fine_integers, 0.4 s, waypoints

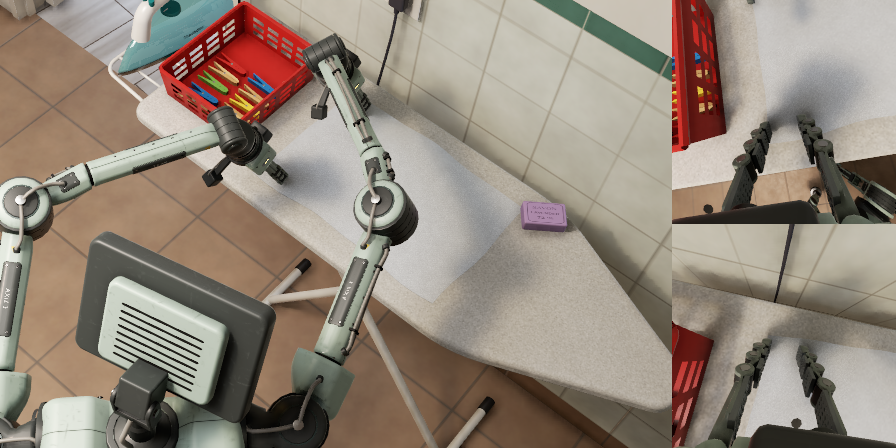R 785 -389 903, 32 -31 -89, -71 -70 -1, 40. L 625 -215 903, 32 -31 -90, -71 -71 0, 40. Camera -446 -124 2397, 53 -11 -84, -10 -99 7
78452,-38922,90268,26767,-11197,6350,3986,62471,-21496,90331,26821,-11124,6304,3996

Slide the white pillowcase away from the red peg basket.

78450,-38949,89688,26789,-11213,6150,3008,62500,-21508,89850,26862,-11145,6195,3000
